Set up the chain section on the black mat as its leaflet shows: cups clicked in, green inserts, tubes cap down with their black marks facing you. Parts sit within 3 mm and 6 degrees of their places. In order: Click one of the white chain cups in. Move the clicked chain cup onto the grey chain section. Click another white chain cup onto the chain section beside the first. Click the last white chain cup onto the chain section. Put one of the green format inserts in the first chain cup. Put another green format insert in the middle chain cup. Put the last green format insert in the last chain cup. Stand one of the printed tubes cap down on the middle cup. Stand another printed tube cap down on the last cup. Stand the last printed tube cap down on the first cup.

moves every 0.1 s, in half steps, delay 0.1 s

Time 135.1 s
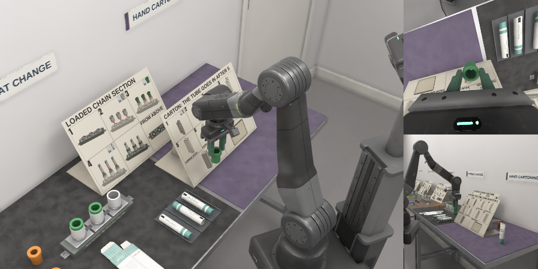C542 R520789548500600500424501435041e557669488

R429490417498502500500
R425490420
R420490426
R413492441500502502500
R404496455
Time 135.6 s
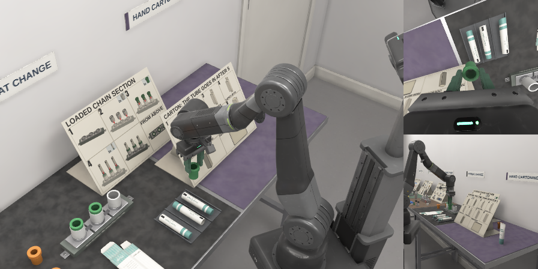C542 R500786526501600500424501436041e553668478

R397498470498502500500
R396498480498502500500
R394500482
R394500480500502502500
R394498480
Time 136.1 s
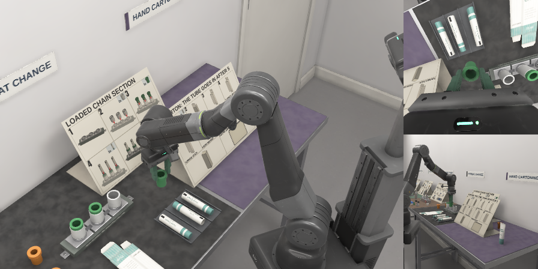C542 R472786518501600500422501437041e537675478

R396498482500502502500
R399500486
R403504488500502502500
R419514488
R437522491
